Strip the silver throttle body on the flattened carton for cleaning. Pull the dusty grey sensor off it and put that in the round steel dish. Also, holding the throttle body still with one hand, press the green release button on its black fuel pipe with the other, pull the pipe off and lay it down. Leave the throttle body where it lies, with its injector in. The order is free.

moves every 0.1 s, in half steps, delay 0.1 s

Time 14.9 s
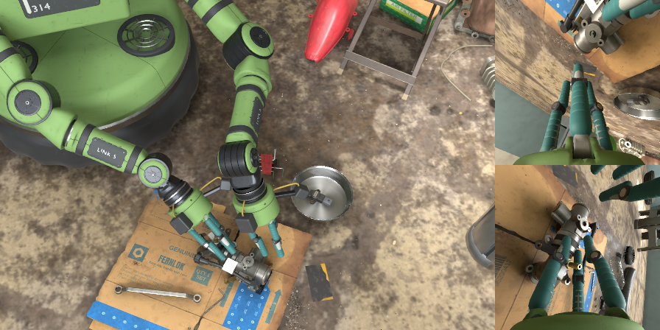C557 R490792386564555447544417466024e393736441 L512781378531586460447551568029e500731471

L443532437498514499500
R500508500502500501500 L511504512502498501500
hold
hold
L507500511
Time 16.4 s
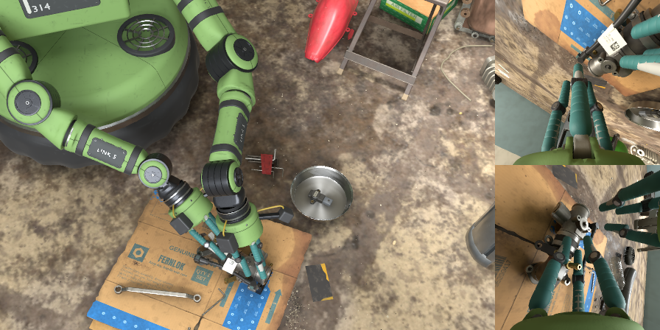C557 R491792386565555448543417466023e394736441 L506785371530586458451552571029e493731464

L489514488
hold
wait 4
L500510500
L502512501
hold
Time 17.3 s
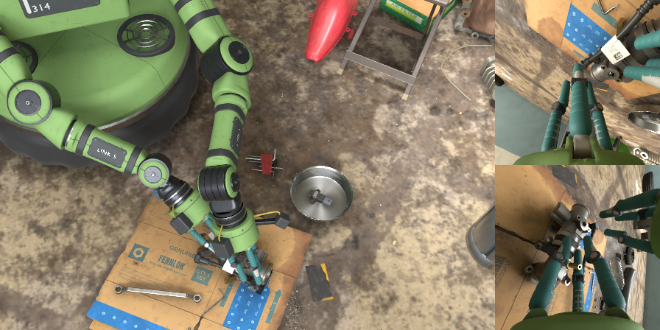C557 R491792386565555447543416466023e393736441 L504785369529586458452551571029e491731463

L502512501
hold
hold
L501518496
L502528491
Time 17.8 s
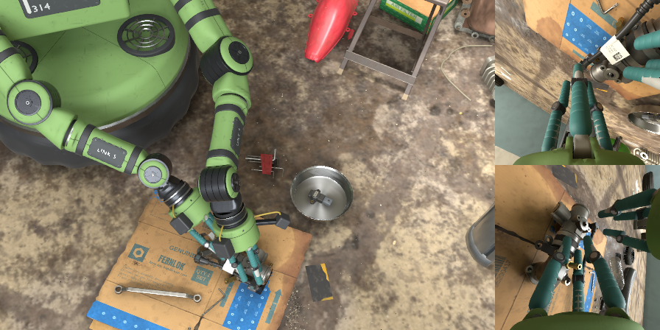C557 R491792386565555447543416466023e393736441 L505786369529586458452551571029e491731463

L502536488
L502536488499502502500
L500532490
L504528493
L502526494
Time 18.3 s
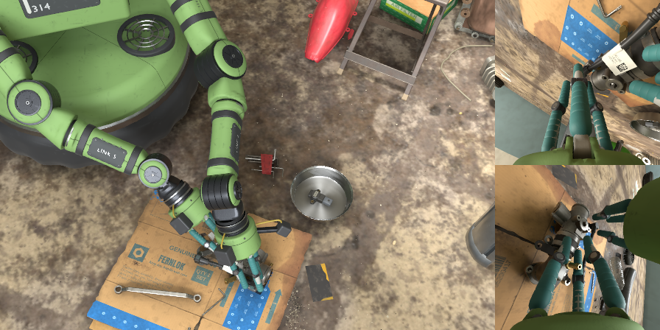C557 R491792386565555447543416466023e393736441 L505792367528586457452552571029e487731461

L502524494
hold
L500514497502500501471
L500510500
L500508500503502500500
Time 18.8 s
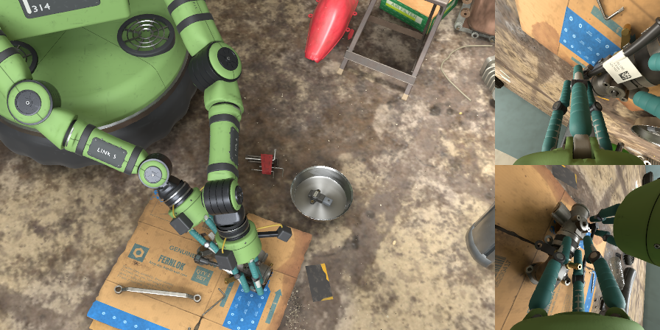C557 R491792386565555447543416466023e393736441 L505794367528586457452551571019e485731459

hold
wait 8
L501500498
L501494498
L501486498
R500506500502500501500 L500508500
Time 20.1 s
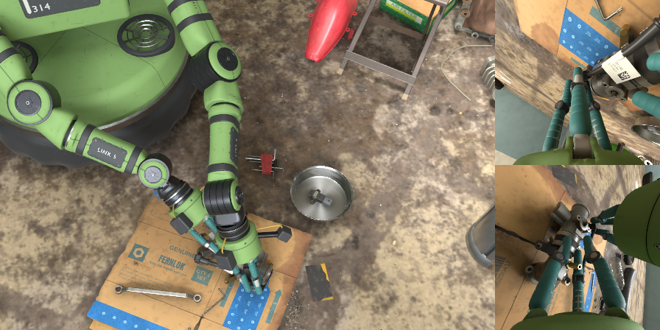C557 R491792386565555447543416466023e393736441 L505794367528586457453551572018e485731459

L498508499500500500500
hold
hold
hold
hold
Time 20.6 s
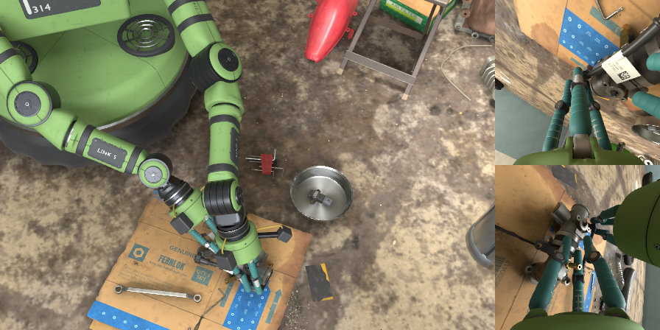C557 R491792386565555447543416466023e393736441 L505794367528586457453551572018e485730459

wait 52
R499506502
hold
R499504502
R500502500
hold
R500500500
R500500500500500500500 L499500502
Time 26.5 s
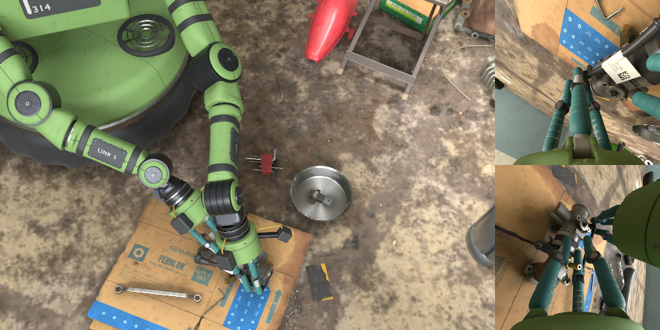C557 R491792386565555447543417466023e393736441 L505794366528586457453551572018e485730459

L500494503
L499486502
L499480502
L500476500
L501474498
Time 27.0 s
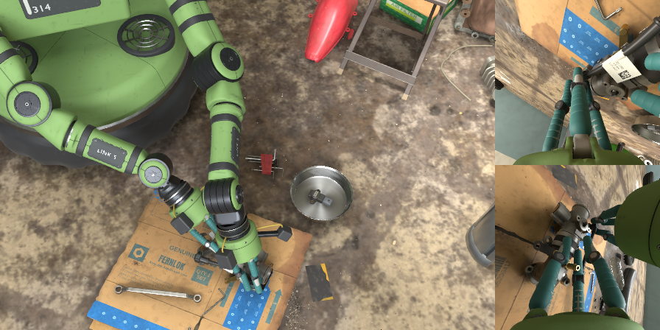C557 R491791386565555447543417466023e393736441 L505792367527586458453551572018e486730460

L501472498
L500472497
hold
hold
L500490497
